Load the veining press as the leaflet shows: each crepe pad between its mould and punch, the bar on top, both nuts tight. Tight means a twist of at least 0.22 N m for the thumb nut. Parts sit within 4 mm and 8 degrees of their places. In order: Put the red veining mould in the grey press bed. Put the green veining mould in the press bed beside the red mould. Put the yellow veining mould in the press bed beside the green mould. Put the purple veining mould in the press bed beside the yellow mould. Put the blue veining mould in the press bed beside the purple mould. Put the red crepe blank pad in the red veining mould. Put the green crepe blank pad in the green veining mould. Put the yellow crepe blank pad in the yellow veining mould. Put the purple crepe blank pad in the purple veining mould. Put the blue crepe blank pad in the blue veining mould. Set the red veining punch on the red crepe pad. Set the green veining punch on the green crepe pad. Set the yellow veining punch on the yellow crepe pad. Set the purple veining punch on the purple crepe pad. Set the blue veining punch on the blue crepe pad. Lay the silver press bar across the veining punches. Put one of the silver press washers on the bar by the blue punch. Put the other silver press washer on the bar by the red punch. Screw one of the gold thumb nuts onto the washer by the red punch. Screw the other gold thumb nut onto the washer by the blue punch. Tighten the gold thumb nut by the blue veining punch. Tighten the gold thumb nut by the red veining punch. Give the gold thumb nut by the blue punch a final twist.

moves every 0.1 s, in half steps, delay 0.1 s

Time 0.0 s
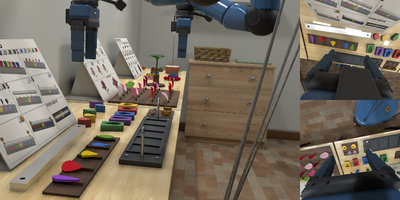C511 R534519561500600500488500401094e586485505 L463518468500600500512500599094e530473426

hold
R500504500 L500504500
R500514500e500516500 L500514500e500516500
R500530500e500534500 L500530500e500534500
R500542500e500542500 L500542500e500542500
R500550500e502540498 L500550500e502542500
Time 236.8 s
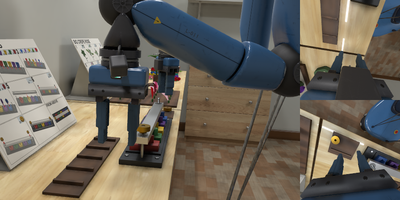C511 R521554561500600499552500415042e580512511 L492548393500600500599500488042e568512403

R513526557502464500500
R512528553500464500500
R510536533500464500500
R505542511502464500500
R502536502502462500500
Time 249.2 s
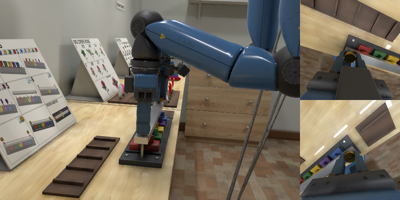C511 R514555534500600500557500582032e588512507 L502555439500600500494500600036e571512401

hold
L500500500500500500497
hold
L500500498500500500497
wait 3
R500500498
R500500500
R500500500500510500500 L500500500500506500500
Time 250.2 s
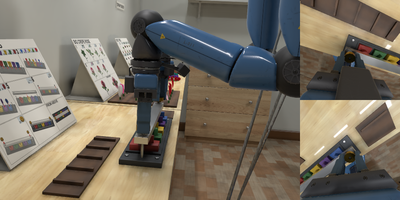C511 R514555534500600500557500582032e588512508 L503555439500600500494500600034e571512401

R502502500500532500500 L500500500500518500500
R502500500500558500500 L500500500500534500500
R502500500500580500500 L500502500500548500500
R500500500500594500497 L500502500500556500500
R500500500500600500500 L500502500500558500500
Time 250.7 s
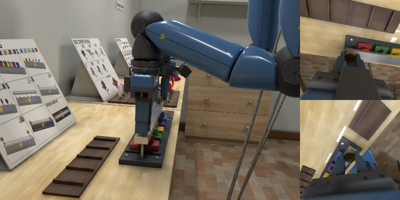C511 R514555533500600500590500544031e588512507 L503555439500600500524500597034e571512401

R500500500500600500500 L500502500500558500500
R500500500500600500500 L500502500500558500500
R500500500500600500500 L500502498500558500500
R500500500500598500500 L500502498500558500500
R500500500500598500500 L500502500500558500500
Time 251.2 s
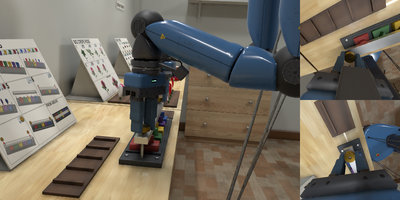C511 R514555533500600500587500451031e588512507 L503555439500600500572500569034e571512401

R502500500500600500500 L500502500500558500500
R502502500500600500500 L500502500500558500500
R502502500500600500500 L498502500500558500500
R504502499500600500500 L500502500500558500500
R503502497500600498500 L500502498500558500500
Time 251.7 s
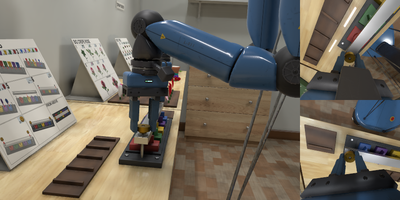C511 R514555534500600500510500401031e588512507 L503555439500600500598500521034e571512401

R503500497498600498500 L500502498500558500500
R502500498498598500500 L500502500500558500500
R502500498500598500500 L500500500500558500500
R502500498500600500500 L500500500500560500500
R501500496498600500500 L500500500500560500500
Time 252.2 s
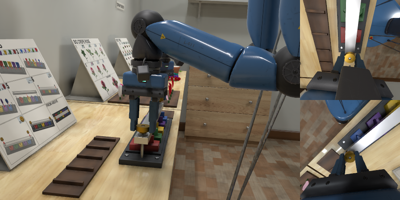C511 R514555534500600501425500434031e588512507 L503555439500600500594500465034e571512401

R501502496498600500500 L500500500500558500500
R501502496498598500500 L500500500500556500500
R501502496498598500500 L500500500500558500500
R501502496498600500500 L500500500500558500500
R501502496498600500500 L500500500500558500500
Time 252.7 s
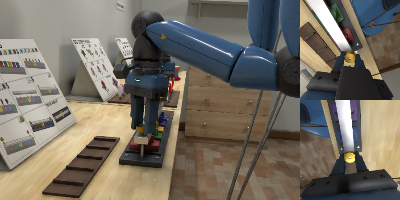C511 R514555534500600501406500534031e588512507 L503555439500600500556500417034e571512401

R501502496498600500500 L498500500500558500500
R501502496498598500500 L498500502500558500500
R500502498498598500500 L498500502500550500500
R500502498498600500500 L498502502500538500500
R500502498500588500500 L498502502500524500500
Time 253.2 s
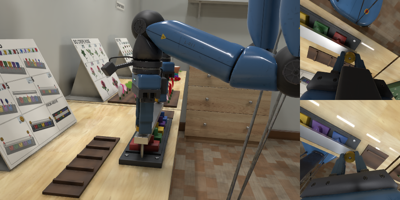C511 R514555534500600500464500593031e588512507 L503555439500600500513500401034e571512401

R500502498500568500500 L498502500500510500500
R498502498498542500500
R498502498498518500500
hold
hold
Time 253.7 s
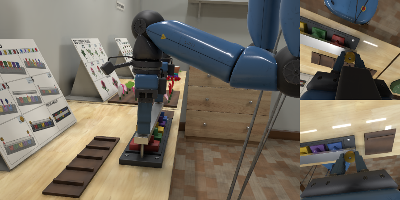C511 R514555534500600500509500600031e588512507 L503555439500600500506500400034e571512401

R500502500500498500510 L498502502500500500507
hold
hold
hold
hold
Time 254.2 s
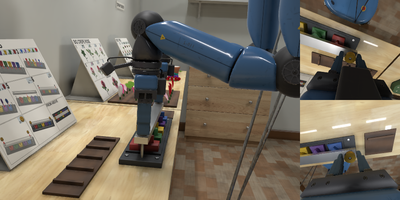C511 R514555534500600500508500600041e588512507 L503555440500600500505500400041e571512401

hold
R500498500500496500500 L502498500500496500500
R498500500500478500500 L500500500500478500500
R498500500500456500500 L500500500500454500500
R500500500500432500500 L500500500500428500500
R500500498500412500500 L500500500500408500500
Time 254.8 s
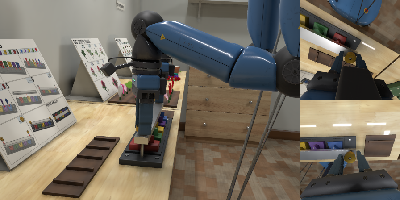C511 R514555534500600500484500599041e588512507 L503555440500600500531500405041e571512401

R500500498500402500500 L500500500500400500500
R502500498500400500500 L500500500500398500500
R502500500500400500500 L500500498500400500500
R500500500500400500500 L500500498500400500500
R500500500500402500500 L500500500500398500500
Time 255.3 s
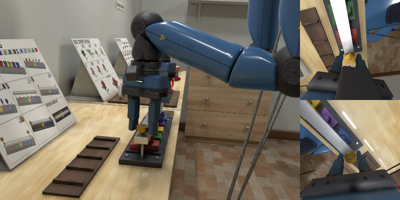C511 R514555533500600500411500545041e588512507 L503555440500600500595500470041e571512401

R500500500500400500500 L500498500500398500500
R500500500500400500500 L500498500500398500500
R500500502500402500500 L500498500500398500500
R500500502500400498500 L500500500500398500500
R500500500500400498500 L500500500500398500500
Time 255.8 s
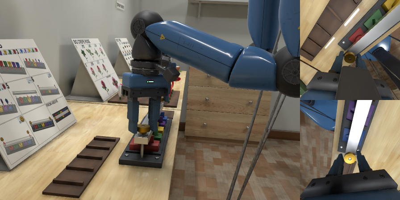C511 R514556534500600500417500444041e588512507 L503555440500600500571500570041e571512401

R500498498500400500500 L500500500500398500500
R500498498500402500500 L500500500500400500500
R500498500500402500500 L500500500500398500500
R500498500500400500500 L500500500500398500500
R500500500500400500500 L500500500500398500500
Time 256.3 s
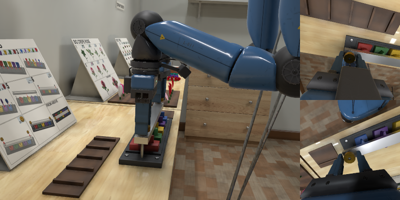C511 R514555533500600500498500400041e588512507 L502555440500600500481500598041e571512401

R500500500500402500500 L502500500500398500500
R500500500500402500500 L502500498500400500500
R500498500500400500500 L500500498500400500500
R498498502500400500500 L500500500500398500500
R498500502500400500500 L500500502500398500500
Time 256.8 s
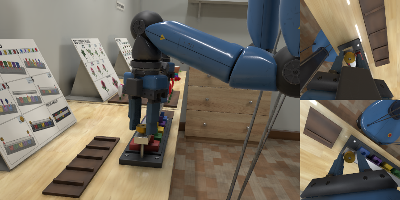C511 R514555533500600500575500433041e587512508 L503556439500600500412500548041e571512401

R500500500500400500500 L500500502500398500500
R502500500500400500500 L500500500500398500500
R502500500500402500500 L502500500500398500500
R500498500500402500500 L502500500500402500500
R500498498500400500500 L500500500500420500500
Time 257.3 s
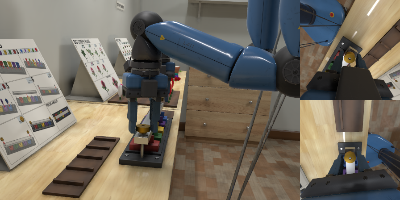C511 R514555534500600500597500523041e587512508 L503556439500600500411501454041e571512401

R500500498500404500500 L498498500500444500500
R500500500500422500500 L500498502498470500500
R500500502500444500500
R500500502500470500500 L500500500
hold
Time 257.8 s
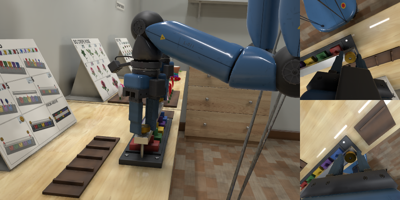C511 R514555534500600500558500581041e587512508 L503556440500600500434500425041e571512401

hold
R500500500500500500497 L500500500500500500497
hold
R502500500 L500498498
hold
L500498500500500500497
R500500500500500500497
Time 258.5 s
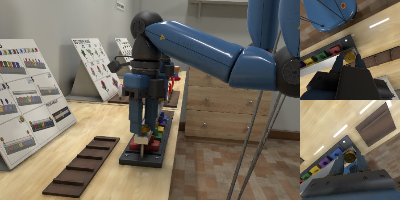C511 R514555534500600500557500582038e588512507 L503555439500600500433500425035e571512401

L500500500500500500497
R500500500500500500497
L500500500500500500497
R500500500500500500497
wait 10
R500500500500522500500 L500500500500522500500
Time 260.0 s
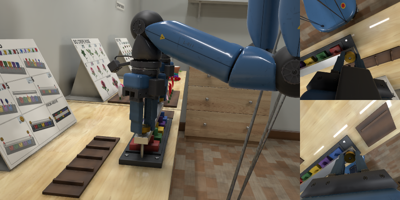C511 R514555534500600500557500582033e588512507 L503555439500600500433500425034e571512401

R500500500500548500500 L500500498500546500500
R502500500500574502500 L500500498502572500500
R502500500500592502500 L500500498500592500500
R502498500500600500500 L502500498500600500500
R502498500500602498500 L500500498500602500500
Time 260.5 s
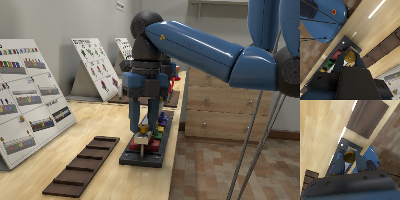C511 R514555534500600500597500524033e588512507 L503555440500600500401500487034e571512401

R502498500500602500500 L500500498500602500500
R502498500500602500500 L499500496500602500500
R502500500500602500500 L499500496500602500500
R502500500500602500500 L498500498500602500500
R502500500500602498500 L498502498500602500500
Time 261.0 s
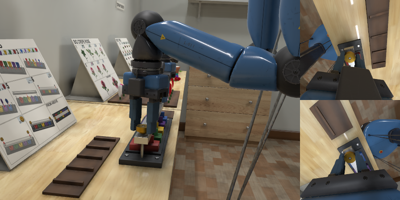C511 R514555534499600500580501440033e588512507 L503555439500600500427500569034e571512401

R502498500500602498500 L498502498500602502500
R502500500500602500500 L497502497500604502500
R502500500500602500500 L497502497500602500500
R502500500500602500500 L497502497500602500500
R502500500500598498500 L498502498500598500500
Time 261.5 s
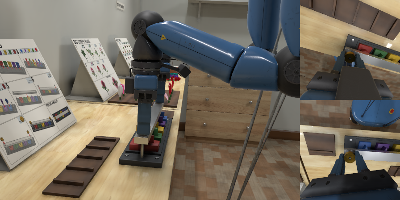C511 R514556534499600500485500401033e588512507 L503555439501600500527500596034e571512401

R502500500500580498500 L498500498498580502500
R502500500500556500500 L498500500500558502500
R502500500500530500500 L498500500500532500500
hold
hold
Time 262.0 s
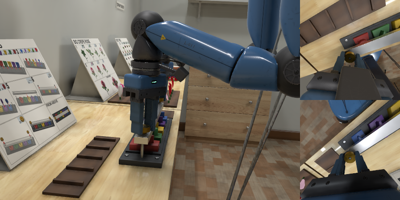C511 R514556534500600500443500418033e588512507 L503555439500600500567500575034e571512401

R502500498500518500500 L498500500500518500500
R500500498500538500500 L498500500500538502500
R502500498498560500500 L498500500500560502500
R502500498498576500500 L498500500500576500500
R502500498500582498500 L498500500500582500500
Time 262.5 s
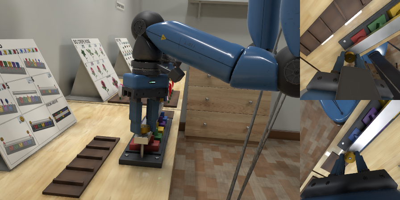C511 R514556534499600500418500443033e588512507 L503556439500600500588500547034e571512401

R500500500500584498500 L498500500500586500500
R500500500500586500500 L498500500500586500500
R500500500500582500497 L500502500500582500500
R500500500500566500500 L500502500500566500500
R500500500500548500500 L500502500500548500500
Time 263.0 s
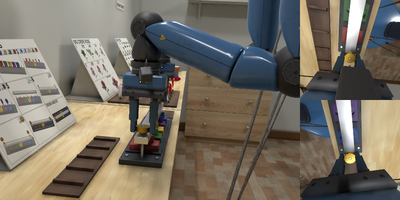C511 R514556534500600500402500518033e588512507 L503556439500600500595500470034e571512401

R500500500500526500500 L500502500500526500500
hold
hold
hold
hold
R502502500500518500500 L500502500500516500500
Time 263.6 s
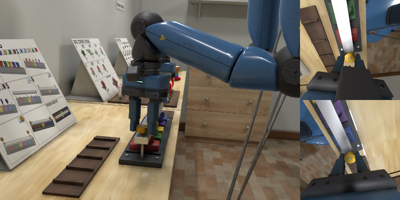C511 R514556534500600500406500534033e588512507 L503556439500600500589500455034e571512401

R502502500500538500500 L500502500500538500500
R502502500500560500500 L500502500500560500500
R502500500500578500500 L500502500500576500500
R502500500500584500500 L500502500500584500500
R502502500500584500500 L500502500500584500500
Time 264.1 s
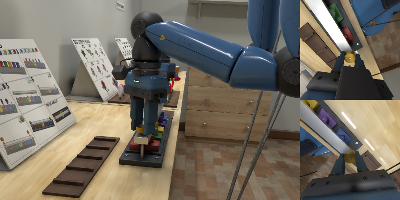C511 R514556534500600500435500576033e588512507 L503556439500600500555500417034e571512401

R502500500500586500500 L500502500500584500500
R502500500500584500500 L500502500500582500500
R502500500500568500500 L500502500500566500500
R502500500500548500500 L500502500500548500500
R502500500500526498500 L500502500500526500500
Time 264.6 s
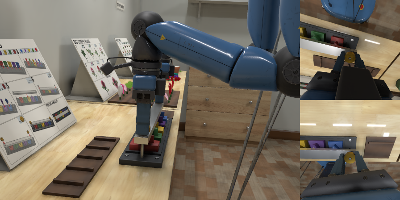C511 R514556534500600500501500600033e588512507 L503556439500600500487500401034e571512401

hold
R502500500500502500500
hold
R502500500500500500508 L500502498500500500507
hold
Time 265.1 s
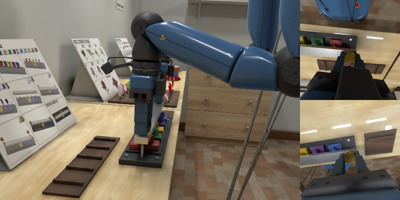C511 R514556534500600500508500600033e588512507 L503556439500600500479500402034e571512401

hold
hold
L502500500
hold
hold
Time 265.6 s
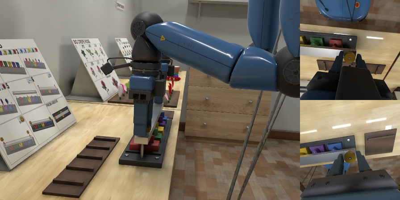C511 R514556534500600500508500600041e588512507 L503556439500600500479500402041e571512401

hold
R500500500500496500500 L500500500500496500500
R500498498500478500500 L500498500500478500500
R500498498500456500500 L498498500500456500500
R500498500500430500500 L498498500500430500500
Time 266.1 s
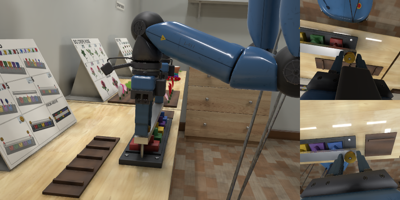C511 R514556533500600500491500600041e588512507 L503556439500600500496500400041e571512401

R498500500500410500500 L500500500500410500500
R498500500500404500500 L502500500500402500500
R500500500500402500500 L502500500500400500500
R500500500500400500500 L500500500500400500500
R500500500500400500500 L500500500500402500500
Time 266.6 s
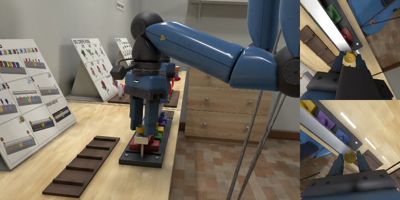C511 R514556534500600500415500553041e588512507 L503556439500600500578500437041e571512401

R500498500500400500500 L500500500500402500500
R500498500500400500500 L500500500500400500500
R502500500500400500500 L500500500500400500500
R502502500500402500500 L500500500500400500500
R502500500500402500500 L500500500500400500500
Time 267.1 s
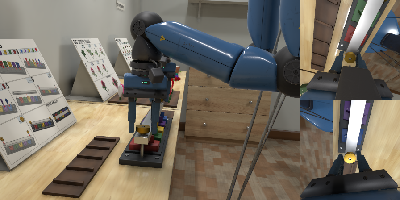C511 R514556533500600500408500462041e588512507 L503556439500600500596500527041e571512401

R502498500500400500500 L500500500500400500500
R500498500500400500500 L500500500500402500500
R500500500500400500500 L502498500500402500500
R500500502500400500500 L502498500500400500500
R500500502500402500500 L500498498500400500500
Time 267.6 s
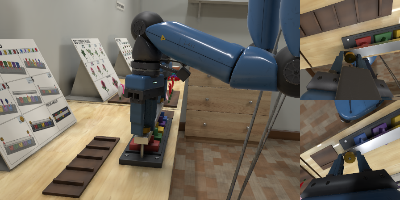C511 R514556534500600500488500401041e588512507 L503556439500600500524500597041e571512401

R500500500502402500500 L500498498500400500500
R500498498502400500500 L500500500500402500500
R502498498500400500500 L500500500500402500500
R500500500500402500500 L500500500500400500500
R500500500500402500500 L500500500500400500500
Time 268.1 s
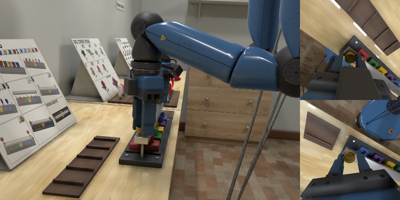C511 R514555533500600500568500426041e588512507 L503556439500600500442500581041e571512401

R500500500500400500500 L500500500500400500500
R500500500500400500500 L500500500500400500500
R500500500500400500500 L500500500500402500500
R500500500500402500500 L500500500500402500500
R500500500500402500500 L500500500500400500500
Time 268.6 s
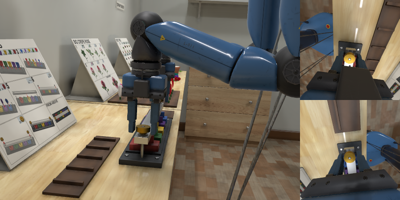C511 R514556533500600500599500513041e588512507 L503556439500600500400500499041e571512401

R500498500500400500500 L498498500500400500500
R500498500500404500500 L498498500500404500500
R500498500500422500500 L500500500500422500500
R500500500500444500500 L502500500500446500500
R500500500500470502500 L500500500500470500500
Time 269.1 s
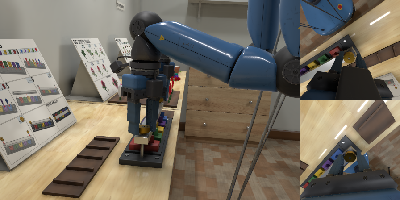C511 R514555533500600500560500580041e588512507 L502556439500600500430501428041e571512401

hold
R500500500500500500500
R500500500500500500497 L502500500498502500497
hold
L500500500500500500500
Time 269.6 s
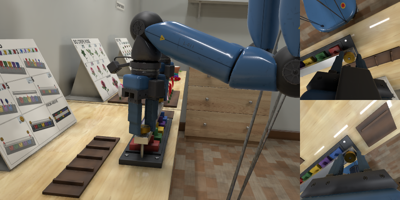C511 R514555533500600500557500582041e588512507 L502556439500600500433500426041e571512401

hold
L500498500500500500497
R500500500500500498497
L500500500500500502497
R500498500500500500497
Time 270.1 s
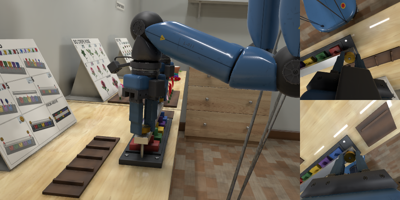C511 R514556534500600500557500582035e588512507 L503556439500600500433500425033e571512401

L498500498500500500497
R500498500500500500497
hold
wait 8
R500498500500522500500 L497500497500522500500
R500498500500546500500 L497498497500546500500
